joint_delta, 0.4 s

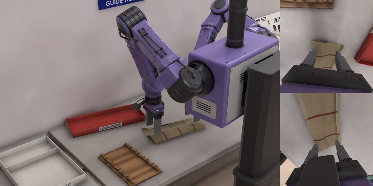R joints 110 21 47 133 -84 -60 52, 283 -75 853, 0 0 -100, 95 -30 0, 59. L joints 131 5 26 128 -69 -27 -11, 345 114 853, 1 -1 -100, 96 -29 2, 59. Torso joints 781. Base. Camera -719 1210 1815, 64 -61 -46, -70 -71 -2

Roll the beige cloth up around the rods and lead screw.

R488507476558423495585514 L515471454546402566561513 T501 B500500500
